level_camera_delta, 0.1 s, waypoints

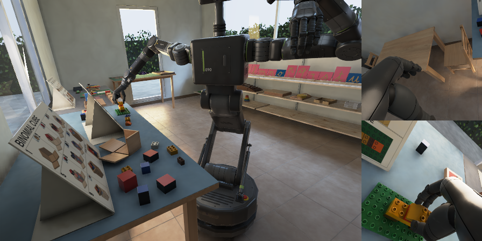R -489 335 1399, 0 100 -1, -92 0 -40, 25, tips 15 26 124, 25 66 125, 7 66 125, -11 42 56, -22 42 51. L 351 17 612, 0 100 0, 46 0 89, 96, tips 15 12 123, 21 -106 124, 4 -106 125, -13 -107 122, -28 -104 102. Base. Camera 1146, -2 34 94, 100 6 0

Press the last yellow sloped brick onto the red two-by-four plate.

R500512500500500499486t505537485i497480493m499483493r500500500l500500500 L502500500501500500500 B500500500
